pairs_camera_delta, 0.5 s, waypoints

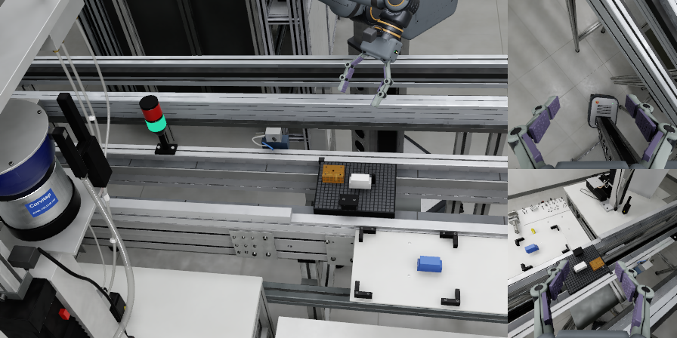R 246 -174 1438, -38 90 21, -75 -44 49, 79. L 957 -577 1740, 27 84 47, -74 50 -46, 106. Camera 1261, -15 -65 -75

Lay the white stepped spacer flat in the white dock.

R: position x=-7 y=+61 z=+21 rotation rx=+4.9 ry=+18.5 rz=+13.4 grip=-16 | L: position x=+0 y=+0 z=+0
